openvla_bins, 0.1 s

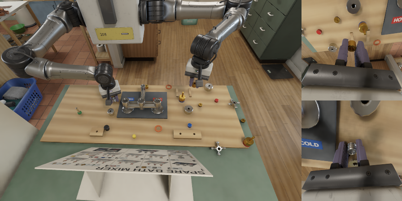R -197 -10 795, 5 62 78, -94 29 -17, 21. L 196 -79 659, 4 62 78, -92 -28 27, 19. Base. Camera 1485, -5 -62 -78

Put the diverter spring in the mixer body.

128 128 128 128 128 128 37 128 128 128 128 128 128 38 128 128 128
